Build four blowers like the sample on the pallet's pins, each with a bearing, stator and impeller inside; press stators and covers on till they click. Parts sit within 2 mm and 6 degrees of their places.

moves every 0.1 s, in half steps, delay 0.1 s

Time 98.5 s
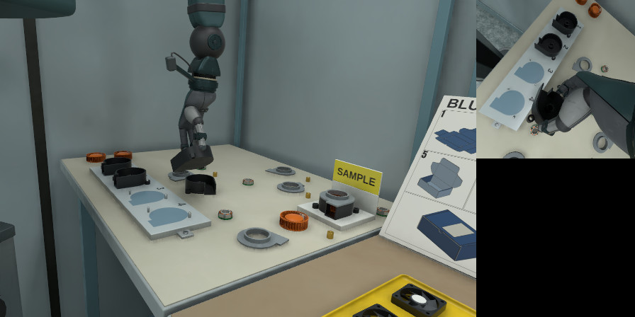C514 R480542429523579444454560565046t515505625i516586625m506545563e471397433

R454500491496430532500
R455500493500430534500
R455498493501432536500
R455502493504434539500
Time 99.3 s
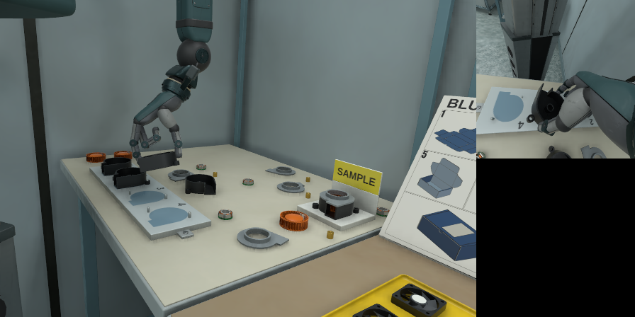C514 R460545427521594474403517483046t515505625i516586625m506545563e469404443

R483536497506472523500
R489528498505484514500
R494524499502492506500t503523498
R497514500
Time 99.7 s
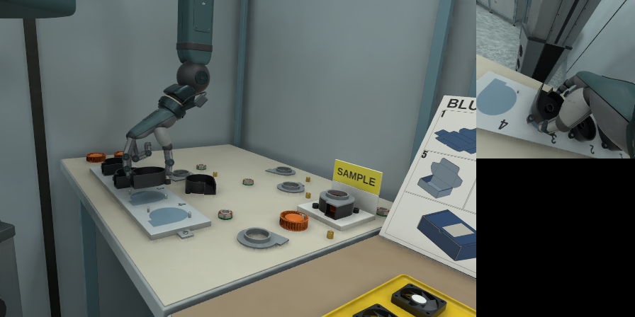C514 R456553427508598482408501462046t515505625i516586625m506545563e470414445

hold
R502500499500500500500
hold
hold
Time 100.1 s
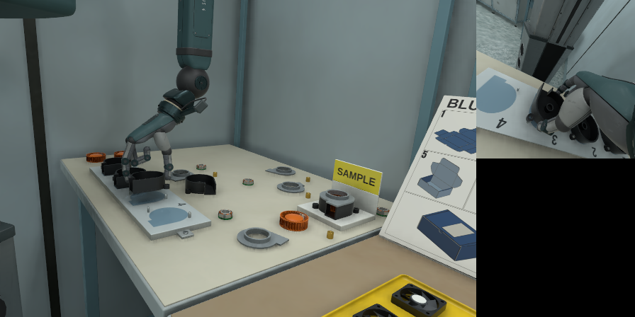C514 R456555427507598482408500461046t517505624i515586625m506545563e471416446

hold
R497506502503498498500t500523499
R495512503505496497500
R497518502
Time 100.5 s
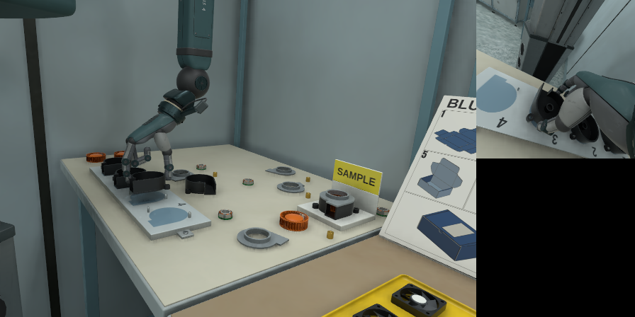C514 R456556427508598483408501460046t517505624i515586625m506545563e471417446

R497522500
R500520500
R500514500
R500508500
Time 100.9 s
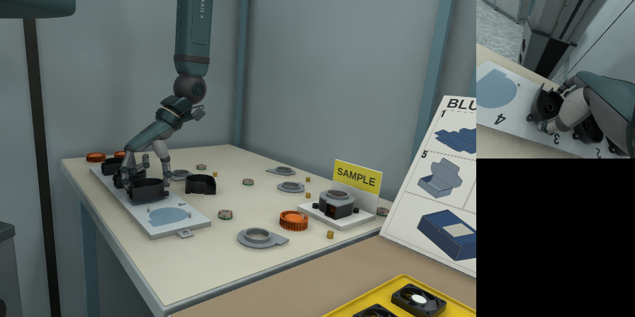C514 R455560427509598484409502459046t516505625i515586625m506545563e471420447

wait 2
Rt500512500i501489500
Rt501500500i500499500
Rt500498500i500502500
Rt500496500i500504500
Rt499494500i500508500m500499503
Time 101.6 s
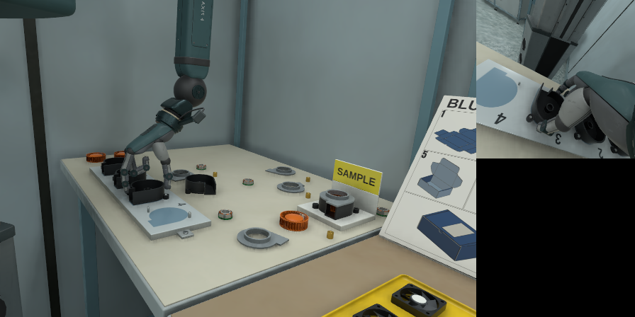C514 R455561427509598484409502459049t517503625i516587625m506545563e471421447

Rt499495500i500507500m500500506
Rt499499500i500504500m500500506
Rm500500506
Rm500499505
